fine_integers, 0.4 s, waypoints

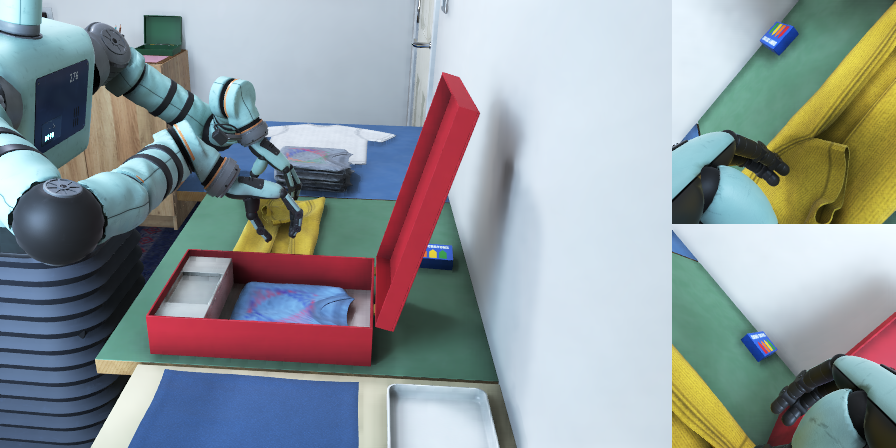R 512 -112 79, 29 3 -96, 95 12 29, 28, tips 13 19 104, 18 60 105, 3 60 105. L 459 113 48, -14 0 -99, -99 3 14, 65, tips 12 0 105, 18 -77 106, 4 -78 105. Base. Camera 663 -1020 512, -6 91 -41, 100 7 2
51246,-11222,7905,19403,21903,3175,2761,1289,1947,10431,1783,5963,10532,323,5973,10535,45949,11325,4764,21156,-21786,-1555,6451,1244,-31,10464,1759,-7732,10551,354,-7751,10531,0,0,0

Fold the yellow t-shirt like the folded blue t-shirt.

49593,-9983,8985,17800,24265,2459,3064,1293,1757,10433,1780,6125,10529,325,6136,10532,47598,12518,7891,19211,-24044,-1050,3311,1243,-1732,10464,1759,-6244,10553,355,-6367,10533,-4,4,4
